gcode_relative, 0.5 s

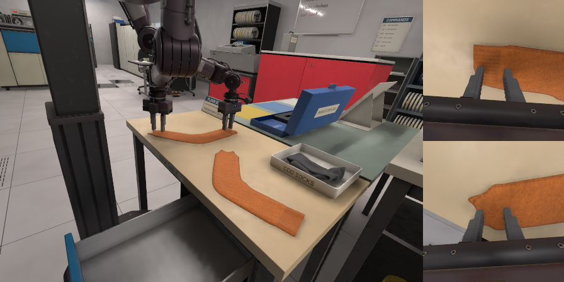R 180 120 209, 0 1 -100, 62 -79 -1, 30. L 467 -6 209, 0 0 -100, -100 -8 0, 30. Base. Camera -154 -623 530, 59 69 -42, 78 -62 8

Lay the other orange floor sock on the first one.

T1 G91 G1 X3.7 Y-59.6 Z42.9 A-0.2 B0.1 C-2.7 S30.0
T2 G91 G1 X-16.6 Y-16.9 Z43.3 A-0.7 B-2.0 C-14.2 S30.0
